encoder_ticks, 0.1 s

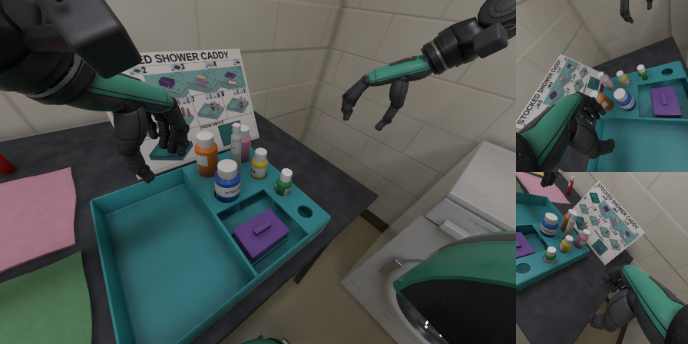R joints 61 111 -34 105 126 -69 -31, 425 -444 215, 0 0 -100, 84 54 0, 57, tips 15 11 124, 21 82 126, 4 83 125, -13 83 121, -28 85 109. L joints 125 40 -85 122 90 -68 43, 422 -20 209, 0 -1 -100, -71 70 -1, 48, tips 15 -15 125, 21 -78 126, 4 -78 126, -12 -79 122, -27 -81 109. Torso joints 169. Base. Head -26 32. Camera 177 -39 396, 63 -37 -68, -42 -90 10
2747,3307,1657,3239,3486,1258,1692,57,15,11,124,21,82,126,4,83,125,-13,83,121,-28,85,109,3469,2501,1077,3434,3072,1275,2539,48,15,-15,125,21,-78,126,4,-78,126,-12,-79,122,-27,-81,109,169,0,0,2048,1755,2407

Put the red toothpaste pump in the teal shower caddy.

2747,3307,1658,3239,3485,1258,1692,57,15,10,124,21,82,125,4,83,125,-12,83,121,-27,85,109,3464,2576,1074,3437,3065,1245,2531,48,15,-15,125,21,-77,126,4,-77,126,-12,-79,122,-27,-81,109,169,0,0,2048,1756,2407
